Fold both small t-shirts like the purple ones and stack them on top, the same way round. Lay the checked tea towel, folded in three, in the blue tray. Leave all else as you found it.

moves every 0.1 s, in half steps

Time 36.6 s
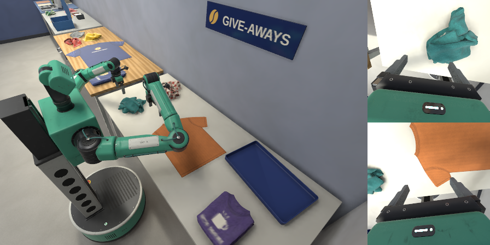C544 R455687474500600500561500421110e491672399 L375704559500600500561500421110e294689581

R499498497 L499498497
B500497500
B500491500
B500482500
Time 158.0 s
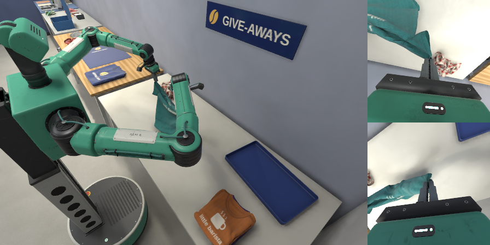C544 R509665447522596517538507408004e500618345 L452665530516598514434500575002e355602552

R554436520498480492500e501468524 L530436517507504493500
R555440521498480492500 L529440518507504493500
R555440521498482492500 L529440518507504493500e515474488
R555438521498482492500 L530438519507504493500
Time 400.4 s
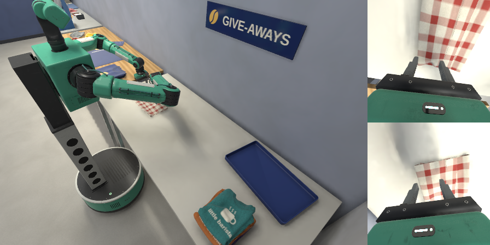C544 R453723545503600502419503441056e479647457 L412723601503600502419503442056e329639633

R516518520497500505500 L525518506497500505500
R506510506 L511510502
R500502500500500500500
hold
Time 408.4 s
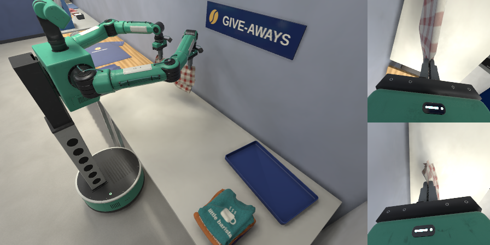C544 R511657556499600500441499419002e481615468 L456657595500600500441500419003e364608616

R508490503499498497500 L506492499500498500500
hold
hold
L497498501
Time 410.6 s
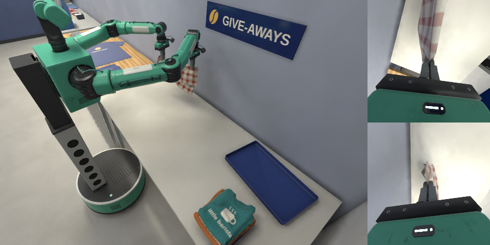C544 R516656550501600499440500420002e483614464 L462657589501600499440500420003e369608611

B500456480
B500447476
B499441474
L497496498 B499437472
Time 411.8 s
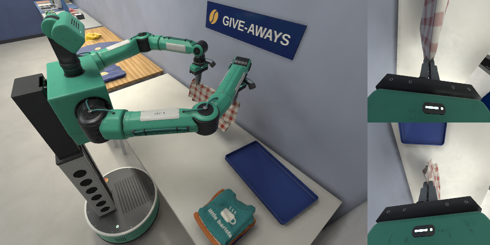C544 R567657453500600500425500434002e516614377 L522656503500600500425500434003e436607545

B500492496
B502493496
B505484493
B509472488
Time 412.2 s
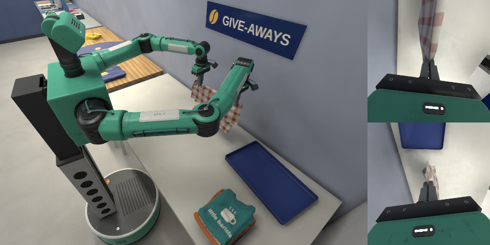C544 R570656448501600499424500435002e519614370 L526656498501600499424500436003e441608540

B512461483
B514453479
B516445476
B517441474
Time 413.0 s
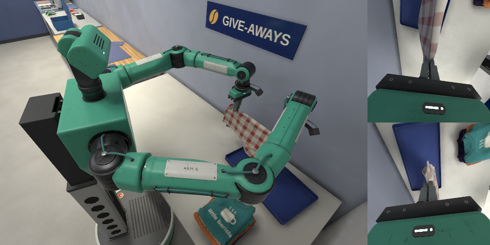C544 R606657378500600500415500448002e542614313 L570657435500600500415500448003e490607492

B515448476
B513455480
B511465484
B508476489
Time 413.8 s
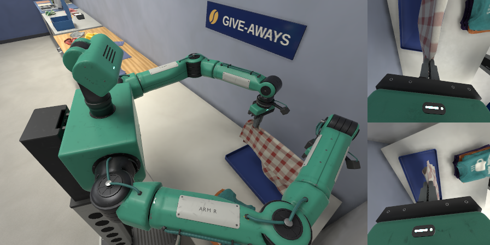C544 R617656350500600499412500453002e551614284 L585656408501600500412500453003e511607467

hold
hold
hold
hold
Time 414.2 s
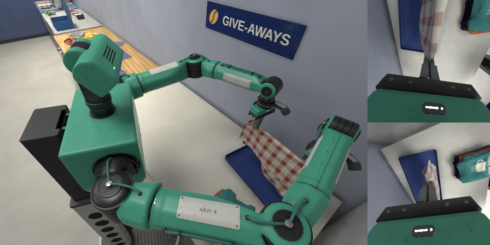C544 R618657348500600500412500453002e551614284 L585657407500600500412500453003e512608466

hold
hold
hold
hold
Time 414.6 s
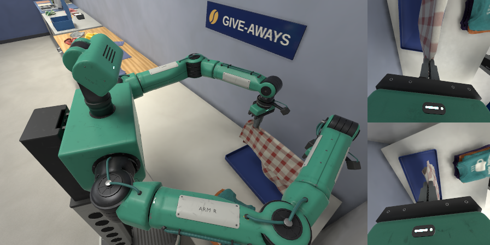C544 R617657349500600500412500453002e551614284 L585656408500600500412500453003e512607466

hold
hold
hold
hold
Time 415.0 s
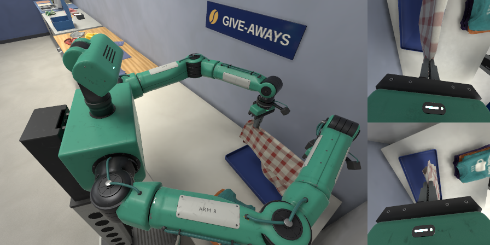C544 R617657349500600500412500453002e551614284 L585656408500600500412500453003e512608466

hold
hold
hold
hold
hold
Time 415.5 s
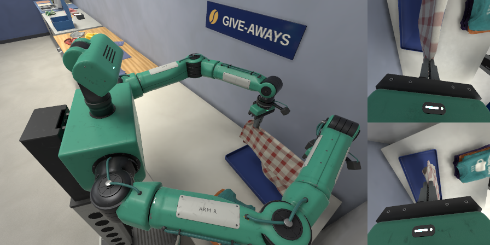C544 R617657349500600500412500453002e551614284 L585656408500600500412500453003e512608466

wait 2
R489506498499500502500 L489506498499500502500
R483518496498500503500 L483516496498500503500
R477532492497500505500 L477530492497500505500
R473540490496500507500 L473536490497500505500
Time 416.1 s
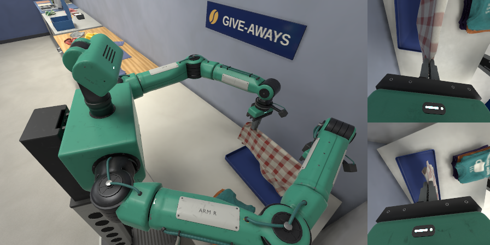C544 R615661348498600498412497453002e550616283 L582660407498600499412498453003e511610467

R472544492497500508500 L472540492496500507500
R474542496497500508500 L474538493496500507500
R478542493496500507500 L477538495496500507500
R483542494496498507500 L481538497497500508500
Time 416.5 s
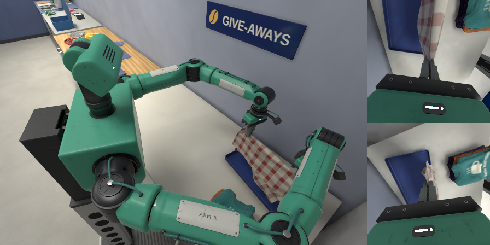C544 R610671346493600496412491453002e550621280 L577669405493600496412492453003e511616469

R488542497497498505500 L487540499496500507500e501524498
R493538500498500503500 L491544499e501520498
R494540501e502514511 L494546501e503526495
R497544501e500520507 L499546502501500498500e501530491
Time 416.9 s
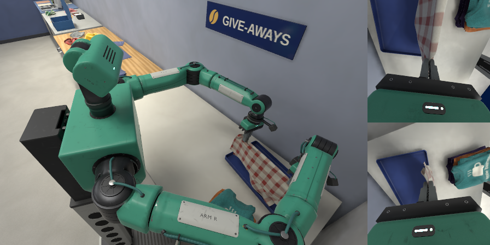C544 R609680346489599494413488452002e550625281 L576679404490599494412489453003e511621470

R501542503501500498500 L502546501e503524492
R500546504502500497500 L501548503501500498500e503528492
R501542506 L500544504501500498500e502528494
R501540503 L500540507502500497500e500524496
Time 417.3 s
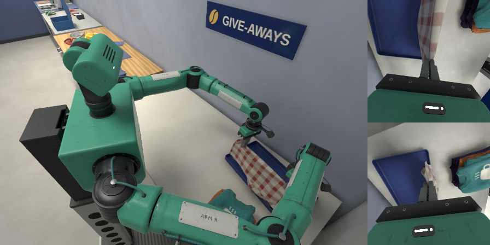C544 R609690346491599495413490452002e550629281 L577690405491599495413490453003e511626469

R501536503502500497500 L503536507e504522490
R504530505503500495500 L507532504503500495500e500516493
R516528508505500489500 L513528509505500489500
R529524514507500485500 L525524516507500485500
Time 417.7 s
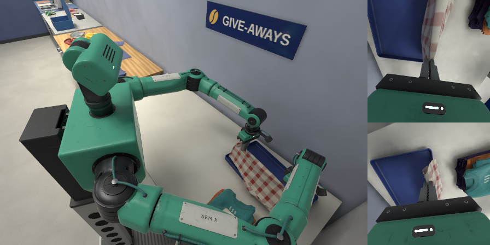C544 R612698347495600497413494452002e549633281 L579697406496600498412495452003e511629468

R538520522508500484500 L537522524507500485500
R544518528508500484500 L544520528508500484500
R546516529508500484500 L548520528508500484500
R546514529508502484500 L548520528510500485500
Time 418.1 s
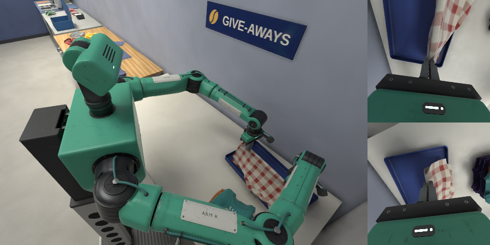C544 R621703352506600503413507452002e550636286 L588702411507600503412507452003e512631466

R540518526508500484500 L542522527510500485500e510506478
R535524523509500487500 L537524524507500485500
R532528520508500488500 L534526522506500487500
R531528522506500487500 L530532519506500487500
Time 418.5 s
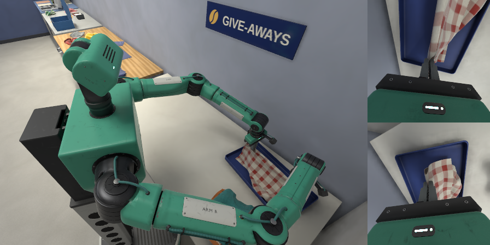C544 R630708357515598509414518453002e551639292 L598708416516598509414518453003e513633463

R529530521506500487500 L530532519508502488500
R526530519506500487500 L529530518508502488500
R526532514506500487500 L524530518506500487500
R526532512508500488500 L521530518505500489500
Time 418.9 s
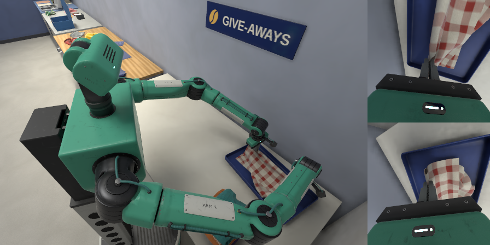C544 R637716361524596513416527453002e550644298 L604716420525596513415528454003e514637460

R520532513505500492500 L520530517505500492500
R517532514503502492500 L518530516504500493500
R514532511502502494500 L516530512503500495500
R512534508503500495500 L515530510502500494500
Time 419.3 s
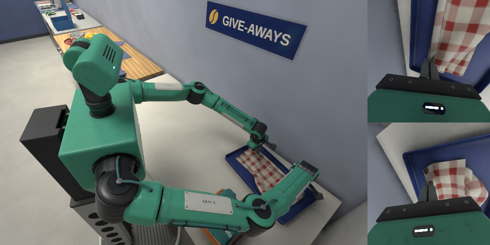C544 R641723364529595515417533455002e550648305 L609723423529594516417533455003e514642456

R512530508503500495500 L515530510503500492500
R509528508502500494500 L512532508503500495500
R507524504502500494500 L507526504502500497500
R503516502 L503516502502500497500
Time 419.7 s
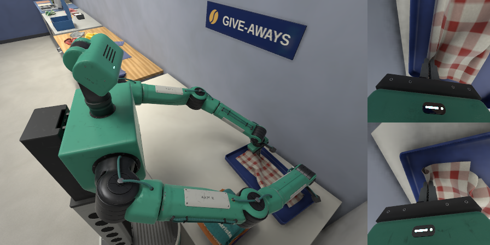C544 R645731365532593517418536455002e548652312 L612730425532593517418536456003e514647451

hold
L497500501
hold
hold
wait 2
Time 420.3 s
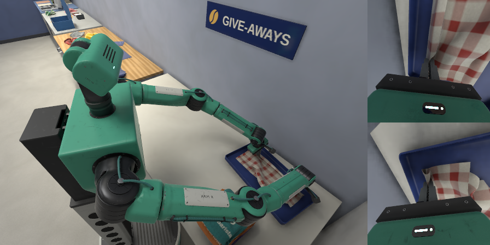C544 R645732366532593518418537455002e548653313 L613731425533593518418537456003e514648450

R494496498
R494494498 L496496500501500498500
hold
hold
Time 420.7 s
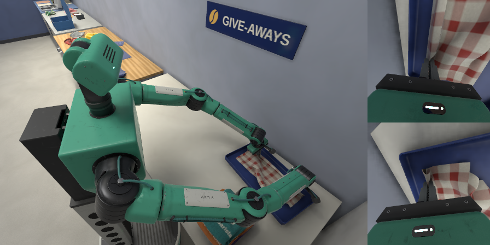C544 R645731365532593518418537455002e548653312 L613731425533593518418538456003e514647451

hold
R494496501501500498538 L496496502500500500537
R494494501 L496494502e504496490
R496492500500500500500
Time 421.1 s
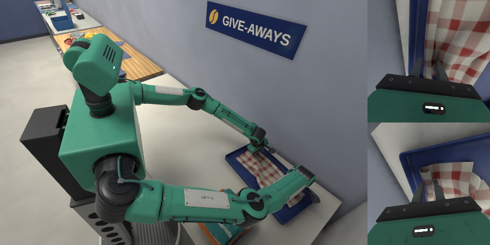C544 R645731366533593518419537455037e548653311 L613730425533593518418538456040e514647451

L497494498
R494494501
hold
hold
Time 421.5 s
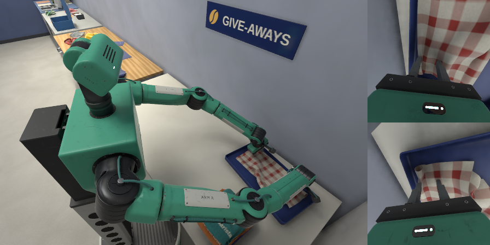C544 R645731366532593518419537455040e548653312 L613730425533593518418538456040e514646451

hold
R494482498499500502500 L494484501499500502500
R492468497498500503500 L493472500498500503500
R487458494497500505500 L488460497497500505500
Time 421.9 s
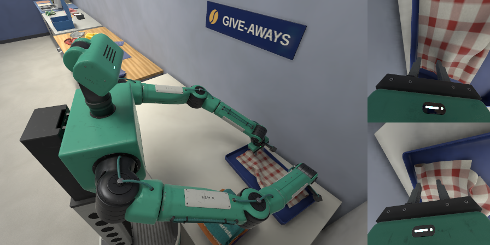C544 R644727365531594517418535455040e549651310 L612727424531593517418536456040e514644452

R481454488495500508500 L482456495495500508500
R477458480492500512500 L472460496492500512500
R473466476492500516500 L463468495490500515500
R468476465490500520500 L456476495490500520500
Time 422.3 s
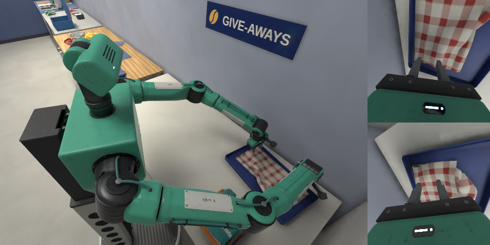C544 R640719361521597512415524453040e550646305 L606719423522597512415525454040e514640458

R464482460489500521500 L449482494488500523500
R462496459488500523500 L447498494487500525500e492502512
R463510465487500525500 L449510494488500523500
R471518474487500520500 L460518496490500520500
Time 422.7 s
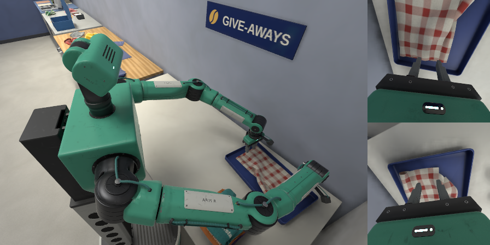C544 R633720353504600503412505452040e551644305 L596719422505600503412506453040e512640462

R480518483491500513500 L471518498491498513500
R488510490496500507500 L483510501495500508500
hold
L496498500500500500500
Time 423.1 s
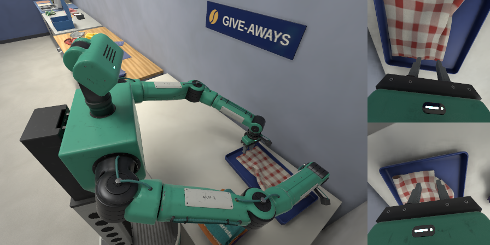C544 R631722351500600500412500452040e550645308 L593722422500600500412500453040e512642462

R496496500500500500500
hold
hold
R496498500
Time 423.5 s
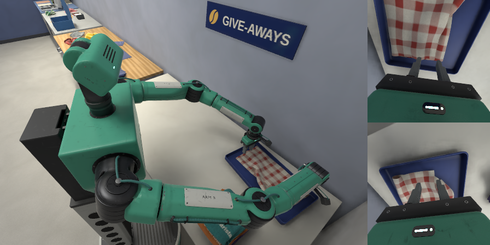C544 R631722351500600500412500452040e550645308 L593722422500600500412500452040e512642462

R496508500e498514518 L497508501e505512489
R496524500e498530518 L497524501e505528489
R496538500e498542518 L498538499e502542489
R497538501e498542518 L498540499e502546489
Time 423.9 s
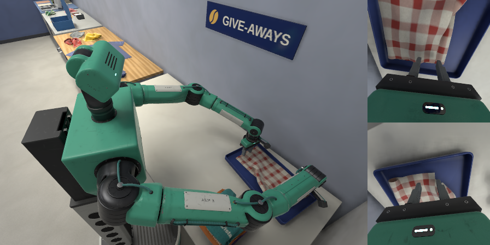C544 R631729351500600500412500452040e550650308 L593728422500600500412500452040e512647462

R496530500e500538514 L497532501e503540492
R496516500e500524514 L496516502e503526492
hold
hold
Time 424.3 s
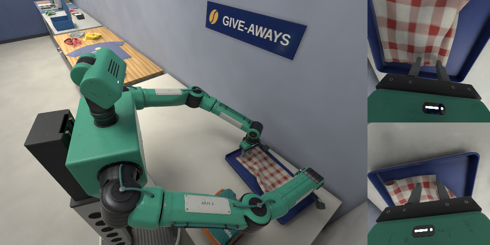C544 R632732351500600500412500452040e550655308 L593732422500600500412500452040e512652462

hold
hold
R496500500500500500497 L498502499500500500497
R496502500500500500507 L498504499500500500507
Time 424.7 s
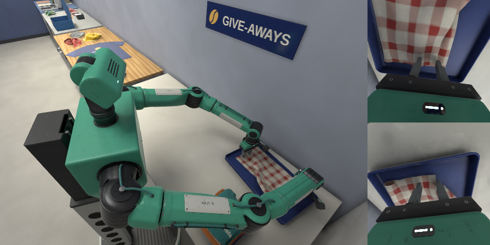C544 R631733351500600500412500452037e550655308 L593732422500600500412500452037e512652462

R497504498 L498508499
R499506497 L498510499
R499510497 L498510499
R498510496 L497508501
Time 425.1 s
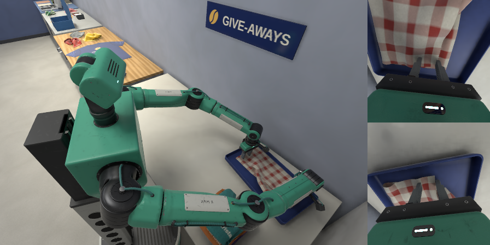C544 R632735350499600500412499452037e550656311 L593735422500600500412500452037e512654461

R498508496 L497508501
R498508496 L498508499
R498506499 L498508499
R498504499 L497506501
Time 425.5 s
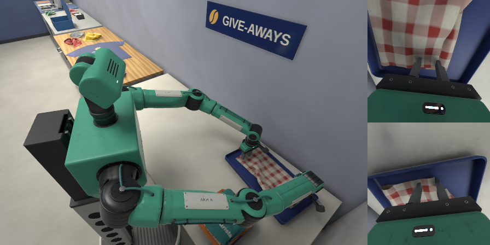C544 R633736350500600500412500452037e550657313 L593736421500600500412500452037e512655460

R496504500
L497506501
hold
hold
R494504498500500500492 L497506501500500500492
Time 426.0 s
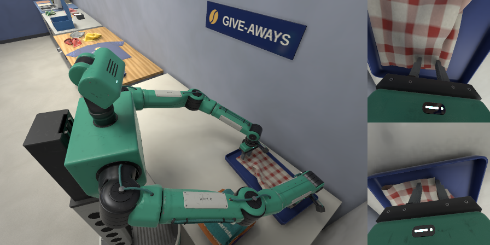C544 R633737350500600500412500452037e549657315 L593736421500600500412500452037e512655460

hold
R494504498499500502492
hold
R491504499497500501492 L497506501500500500492
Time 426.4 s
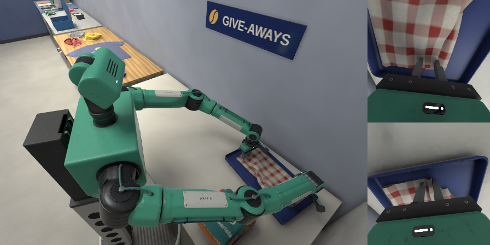C544 R633737350500600500412500452022e549657316 L593736421500600500412500452029e512655459

R492504497 L497506501500500500492
R492504497500500500494 L496506500500500500492
L497506501500500500492
R494504498499500502497 L497506501500500500492
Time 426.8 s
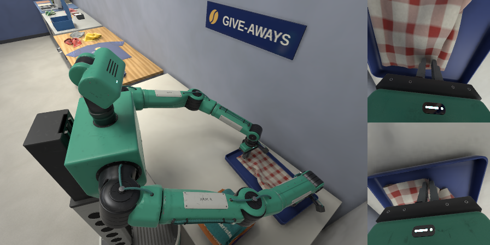C544 R633737350500600500412500452007e550657314 L593736421500600500412500452015e512655459

L497506501500500500494
L496506502500500500496
R494504498500500500500 L497506501500500500497
R494504498500500500497 L499506502500500500497
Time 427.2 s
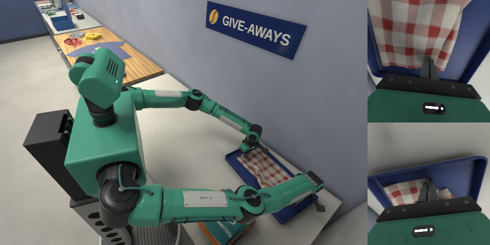C544 R633737350500600500412500452004e549657316 L593736421500600500412500453002e512655459

hold
hold
hold
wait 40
L498498503
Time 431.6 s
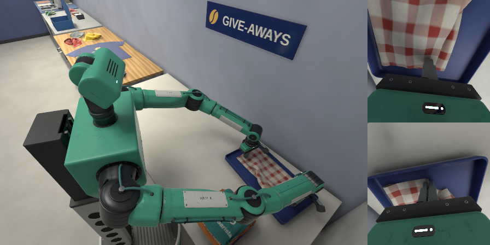C544 R633737350500600500412500452004e549657316 L594736421500600500412500453000e512655459

L497490505
L500482504
R491504499 L502478504
L501486503
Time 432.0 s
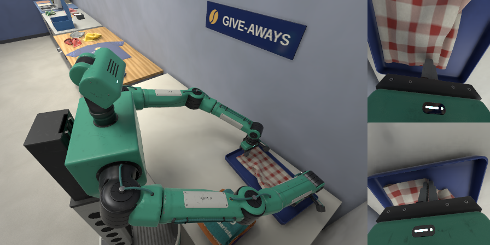C544 R633737350500600500412500452004e549657315 L594733422500600500412500453000e512653460

hold
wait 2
L497498501
L499498502500500500540
L502496501500500500540
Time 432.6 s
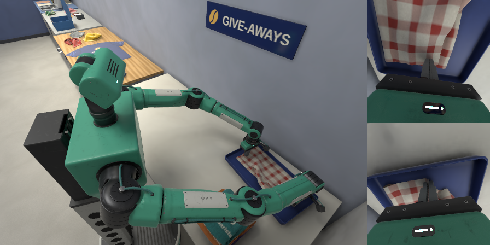C544 R633737350500600500412500452004e549657315 L594733423500600500412500453010e512653461

L503494502500500500540
L502492504500500500527
L502494504
hold
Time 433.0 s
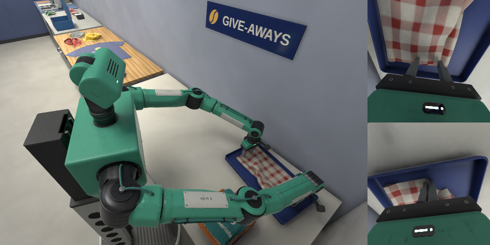C544 R633737350500600500412500452004e549657315 L595732423500600500412500453048e512653460

hold
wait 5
L496504500499500497507
L494506498
L494508498501500498500
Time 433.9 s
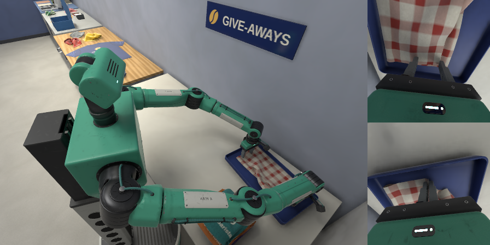C544 R633737350500600500412500452004e549657315 L595733423501600500412501453055e512653461

L494508498
L494510498
L497508501
L498508499
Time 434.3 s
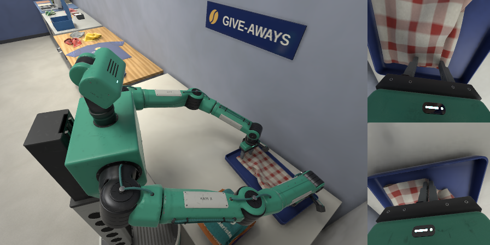C544 R633737350500600500412500452004e549657315 L594735423501600501412502453055e512654461

L497508501
L497508501
L497506501
L497506501
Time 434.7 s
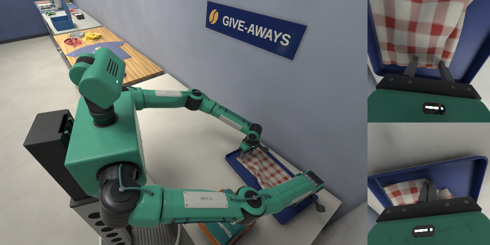C544 R633737350500600500412500452004e549657315 L594736423502600500412502453055e512655460

hold
hold
L497506501501500498492
hold
L497506501500500500492
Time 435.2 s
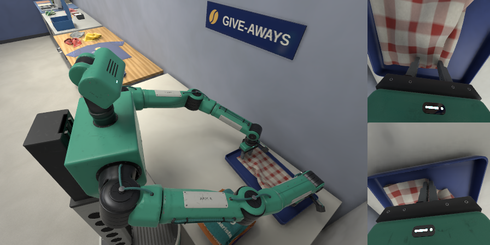C544 R633737350500600500412500452004e549657315 L594736423502600501412502453047e512655460

hold
L497506501501500498492
hold
L498506503500500500492
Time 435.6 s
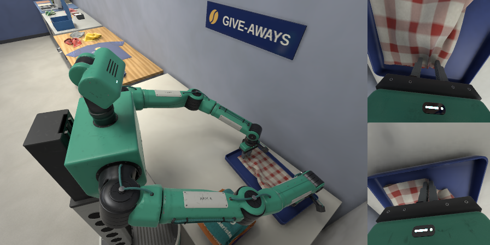C544 R633737350500600500412500452004e549657315 L594736423502600501412502453033e512655460

hold
L497506501500500500492
hold
L497506501500500500492
